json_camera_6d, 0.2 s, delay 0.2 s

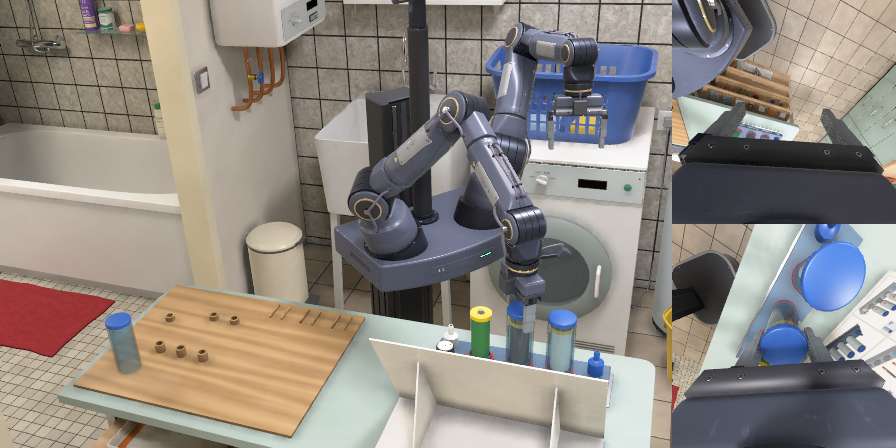R 391 200 1638, 8 88 47, 26 44 -86, 57. L 598 -200 1928, 5 96 28, 99 -1 -14, 110. Base. Camera 1125, -8 -88 -47
{"right": {"position": [0.391, 0.200, 1.638], "rotation": [0.962, -0.190, 0.194, 0.260, 0.435, -0.862], "gripper": 0.057}, "left": {"position": [0.598, -0.200, 1.928], "rotation": [0.133, -0.288, 0.948, 0.990, -0.011, -0.143], "gripper": 0.110}, "base": [0.000, 0.000, 0.000]}

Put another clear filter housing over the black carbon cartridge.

{"right": {"position": [0.391, 0.201, 1.640], "rotation": [0.834, 0.199, -0.515, -0.546, 0.431, -0.718], "gripper": 0.048}, "left": {"position": [0.598, -0.200, 1.928], "rotation": [0.134, -0.288, 0.948, 0.990, -0.012, -0.143], "gripper": 0.110}, "base": [0.000, 0.000, 0.000]}
